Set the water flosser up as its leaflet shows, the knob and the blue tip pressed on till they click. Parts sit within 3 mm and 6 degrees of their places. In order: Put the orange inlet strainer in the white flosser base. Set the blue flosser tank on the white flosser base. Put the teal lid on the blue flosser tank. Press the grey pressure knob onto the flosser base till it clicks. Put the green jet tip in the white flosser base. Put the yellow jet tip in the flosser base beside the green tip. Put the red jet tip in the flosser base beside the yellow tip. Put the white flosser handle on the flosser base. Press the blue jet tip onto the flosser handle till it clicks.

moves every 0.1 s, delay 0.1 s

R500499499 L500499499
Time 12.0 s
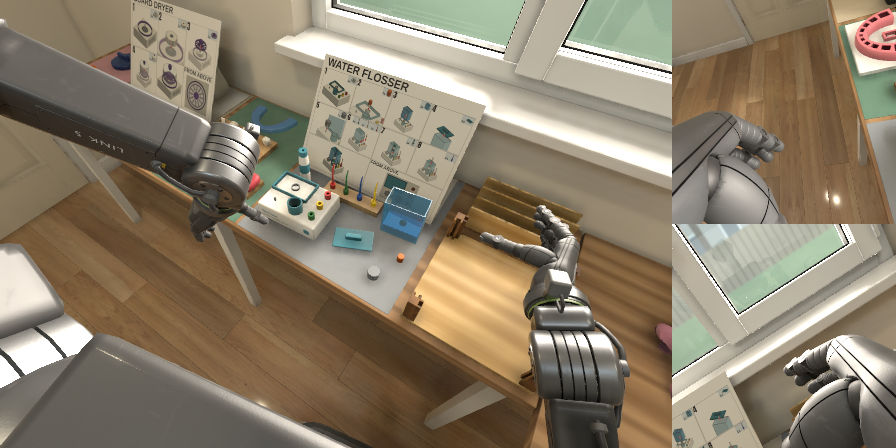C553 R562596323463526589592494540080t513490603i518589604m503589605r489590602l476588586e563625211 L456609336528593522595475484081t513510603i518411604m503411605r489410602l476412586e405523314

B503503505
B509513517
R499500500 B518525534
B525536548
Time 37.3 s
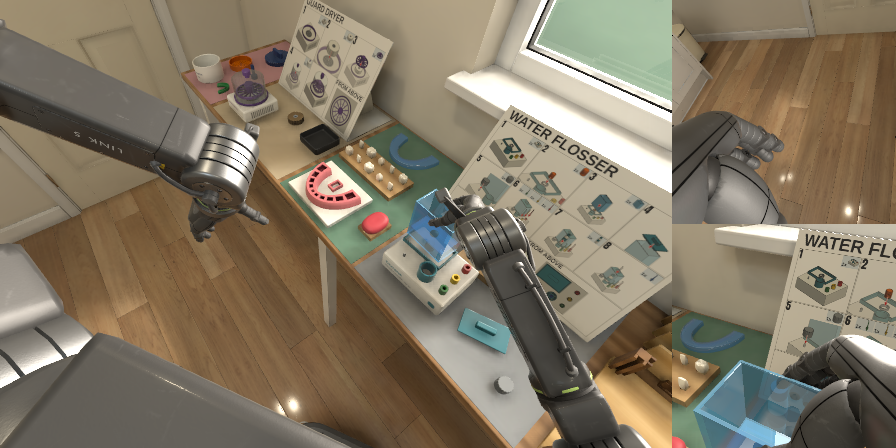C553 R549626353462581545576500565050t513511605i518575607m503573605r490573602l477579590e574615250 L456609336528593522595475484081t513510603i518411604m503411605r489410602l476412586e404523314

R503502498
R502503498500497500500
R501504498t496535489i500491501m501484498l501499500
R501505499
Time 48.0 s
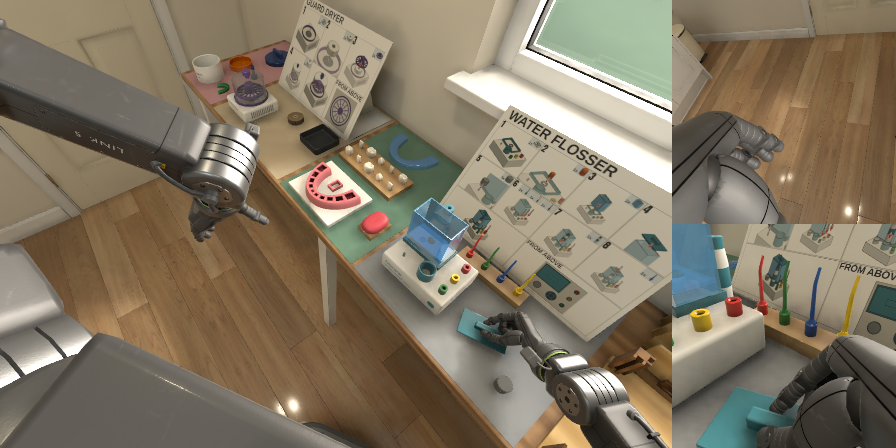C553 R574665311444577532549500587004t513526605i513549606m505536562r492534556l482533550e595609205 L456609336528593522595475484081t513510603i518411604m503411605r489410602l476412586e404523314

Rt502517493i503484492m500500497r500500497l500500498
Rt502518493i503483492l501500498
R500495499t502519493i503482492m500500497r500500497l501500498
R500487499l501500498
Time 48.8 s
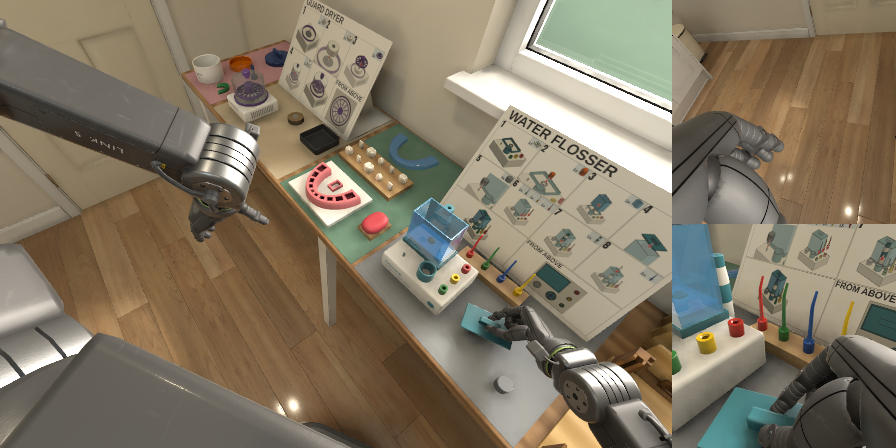C553 R573656311445577533551500586002t513527604i513547605m505537557r492534551l482533546e596608204 L456609336528593522595475484081t513510603i518411604m503411605r489410602l476412586e404523314

R490438519500510500500e493509514
R487438526500510500500
R484442532500511500500m500501498r500501498l500501499
R481446538501510500500
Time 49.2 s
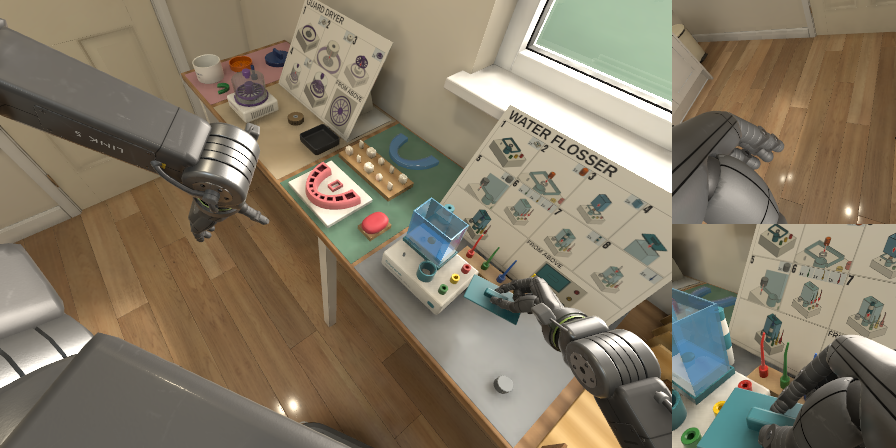C553 R570635319450577539561501579002t513527604i513547605m505537554r492534549l482534544e592612210 L456609336528593522596475484081t513510603i518411604m503411605r489410602l476412586e404523314

R477453542501510500500
R473461547501510500500
R469473551500510500500r499501499l500501499
R466485554500510500500
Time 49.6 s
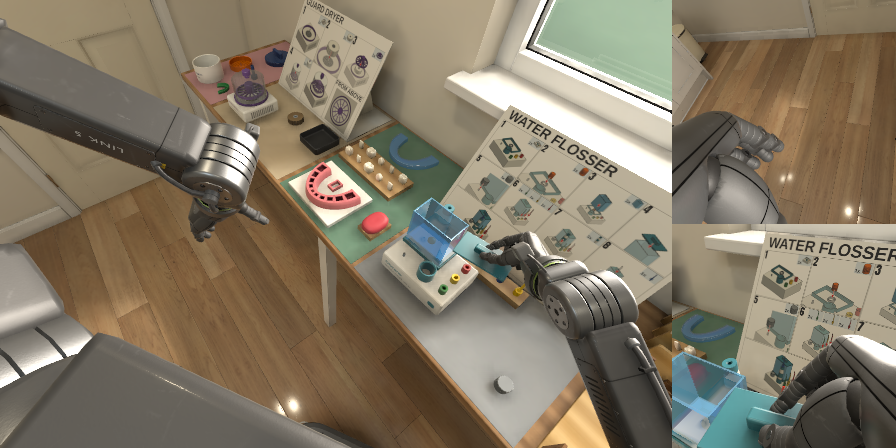C553 R562622334454577544570500571002t513527604i513547605m505538553r492535547l482535543e584617230 L456609336528593522596475484081t513510603i518411604m503411605r489410602l476412586e404523314

R467495551500509500500
R471502544501507500500
R478506533501505500500e478497532
R486508522e490495521
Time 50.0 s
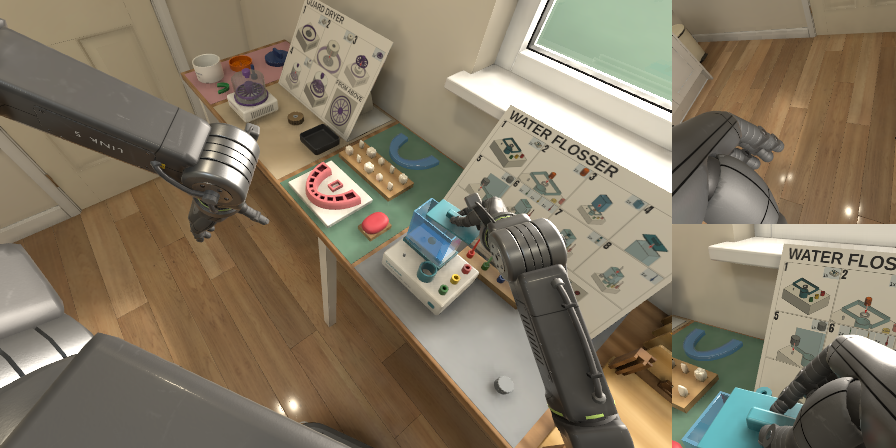C553 R553621350458577548576501565002t513527604i513547605m505538553r491535547l482535543e573618245 L456609336528593522595475484081t513510603i518411604m503411605r489410602l476412586e405523313

R492507513e498495512
hold
hold
hold
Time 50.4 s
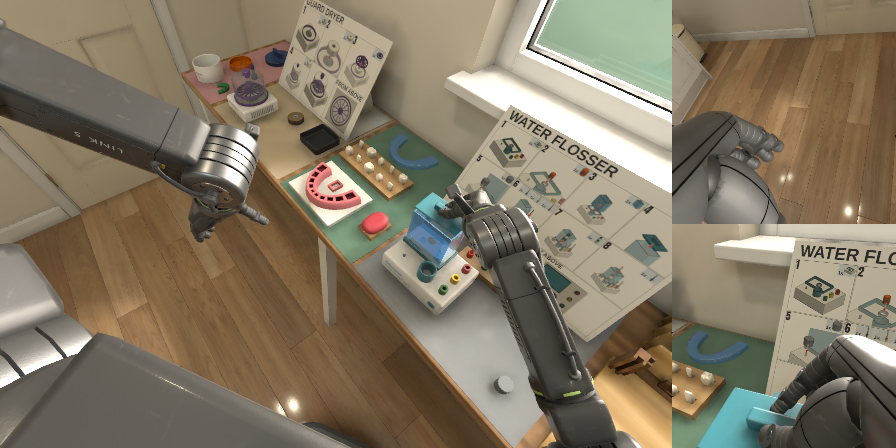C553 R550623354459577549577500564002t513527604i513547605m505538553r491535547l482535543e572617249 L456609336528593522595475484081t513510603i518411604m503411605r489410602l476412586e404523314

hold
hold
hold
R502500498
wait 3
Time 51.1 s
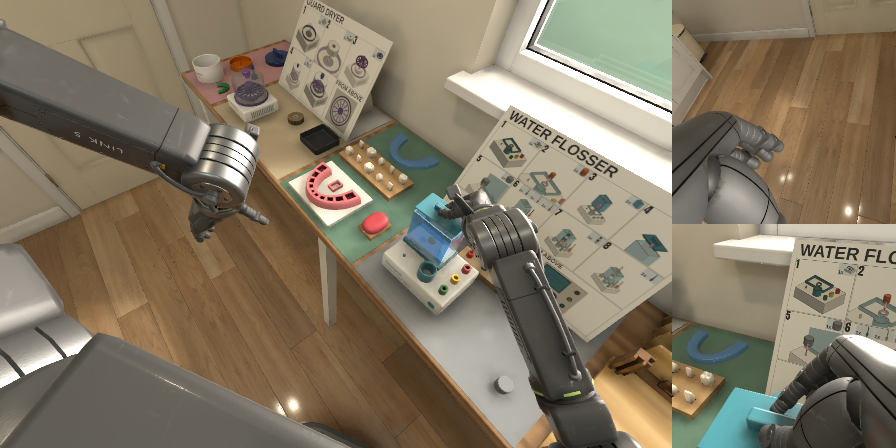C553 R551623354459577549577500564002t513527604i513547605m505538553r491535547l482535543e572617248 L456609336528593522595475484081t513510603i518411604m503411605r489410602l476412586e404523314

hold
R501500499500502500500
R501500500499504501500e500498504
R501501500499505501500e503497505
R500502500
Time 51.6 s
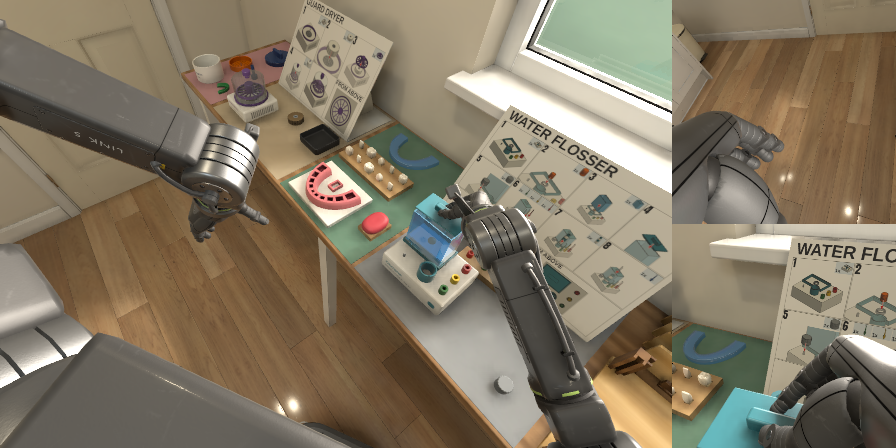C553 R551623354459577550578501563002t513527604i513547605m505538553r491535547l482535543e572617249 L456609336528593522595475484081t513510603i518411604m503411605r489410602l476412586e404523314

R500504499e507497502
R500504499
R501505499
R501506498
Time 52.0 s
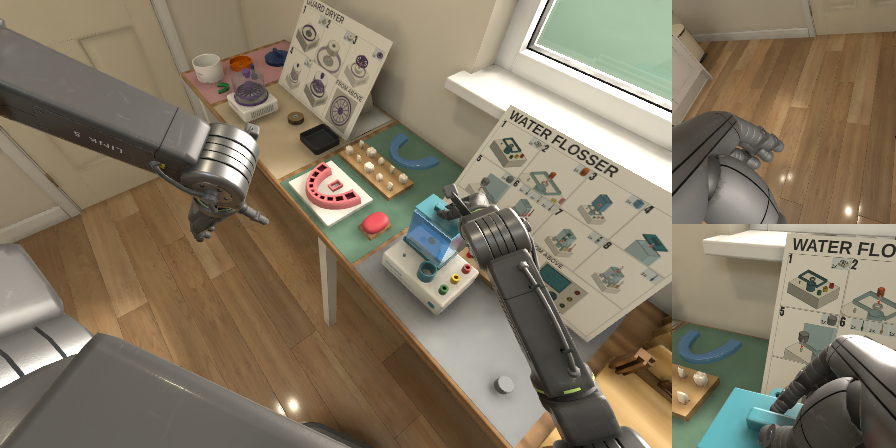C553 R551625354460577550580501561002t513527604i513547605m505538553r491535547l482535543e574616249 L456609336528593522595475484081t513510603i518411604m503411605r489410602l476412586e404523314

R501507498
R500506498
hold
hold
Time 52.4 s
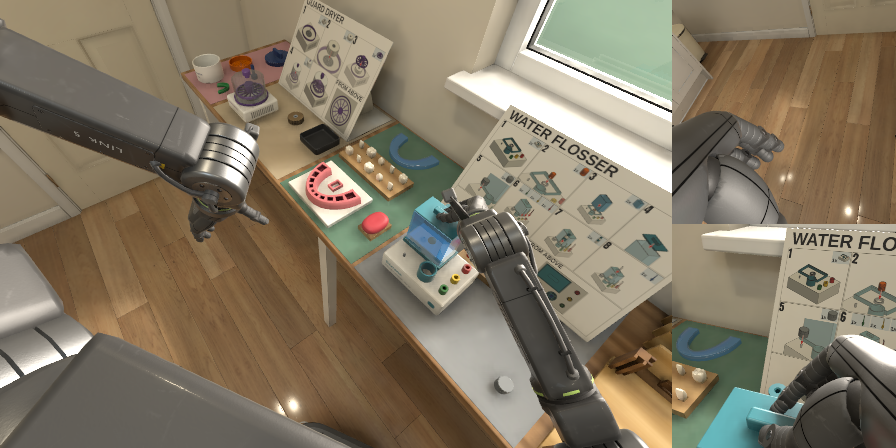C553 R551627354460577550580501561002t513527604i514547605m505538553r491535547l482535543e574616249 L456609336528593522595475484081t513510603i518411604m503411605r489410602l476412586e404523314

hold
R500500499t501510497i501491497
Rt499500500i499500500
R500499500t500499500i500501500
Rt500498500i500501500
Rt500498500i500502500
R501498498t500498500i500503500
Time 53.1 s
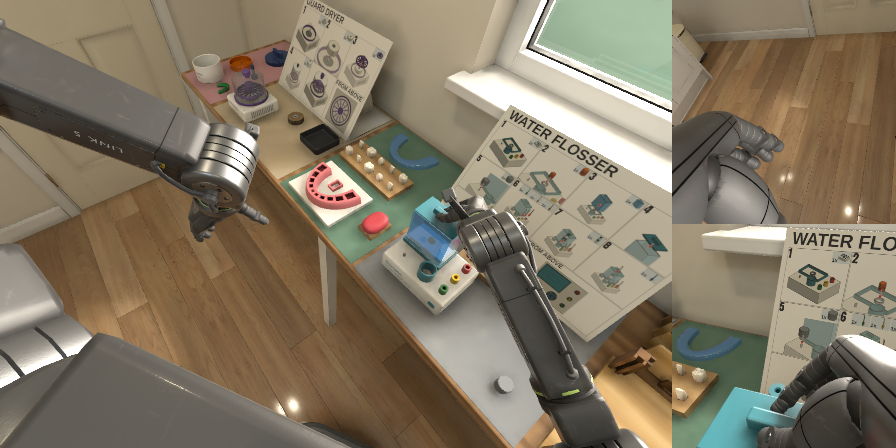C553 R551627354460577550580502561005t513525605i513549605m505538553r491535547l482535543e573616249 L456609336528593522595475484081t513510603i518411604m503411605r489410602l476412586e404523314

R503492495t500495500i499507500m500499503r500500502l500499503
R507485491t500497500m500498504r500499503l500499502
R515481486499497500500t500499500m500499506r500499506l501498505
R524481482498494499500l500499503
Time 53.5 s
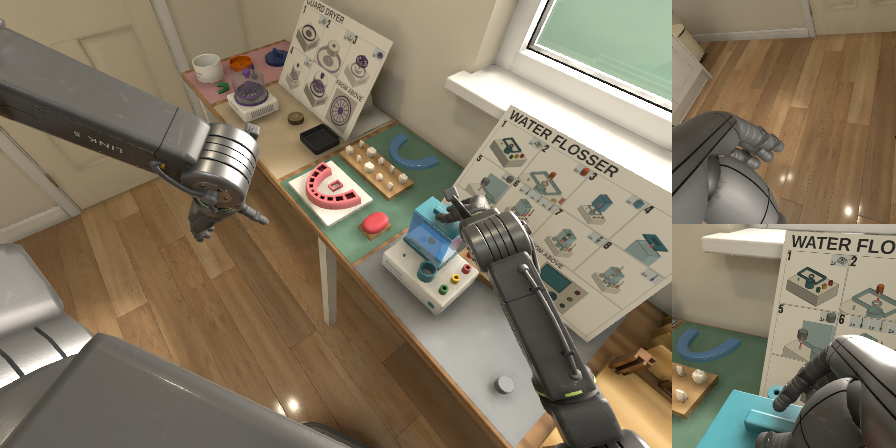C553 R552625353460577550579502561012t512521605i513555605m505537555r491535549l482534545e574616248 L456609336528593522595475484081t513510603i518411604m503411605r489410602l476412586e404523314

R536485476498489498500l500500503
R548490470497486496500m500500502r500500502l500500501e549483471
R556496466497484496500m500500502r500500502l500500501e554478463
R559502465496483495500e554473460
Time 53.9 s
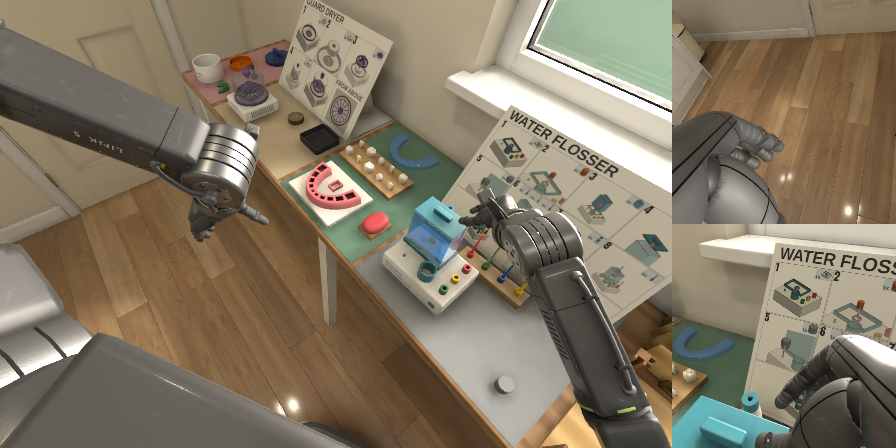C553 R561620346458579545573501568012t512522605i513557606m505536559r491534553l482534548e585613243 L456609336528593522595475484081t513510603i518411604m503411605r489410602l476412586e404523314

R561507465496483496500m500500502r500500502l500500501
R561510466497483495500r500500501
R561511467497483495500m500501501l501500501
R559511467498483495500m500501501
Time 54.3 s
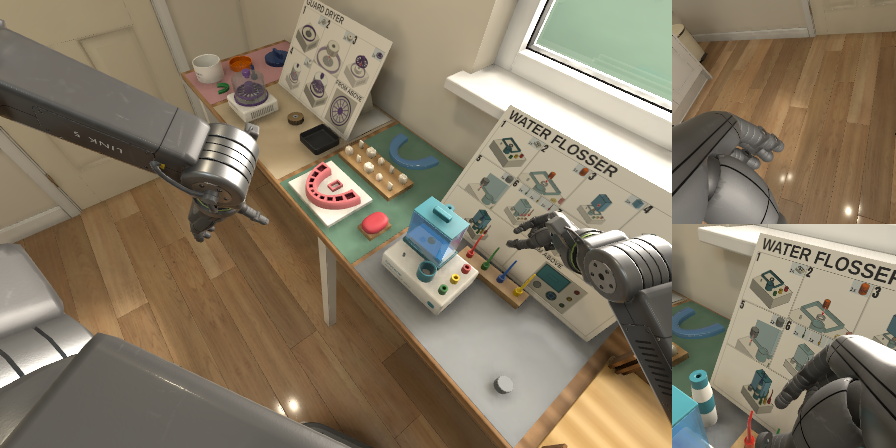C553 R580622335455583533559501580011t512522605i513557606m505536562r491534555l481533549e601604229 L456609336528593522595475484081t513510603i518411604m503411605r489410602l476412586e404523314

R553509471498485496500
R544508476498488497500l500499501
R532506482499492497500
R522504488499495498500
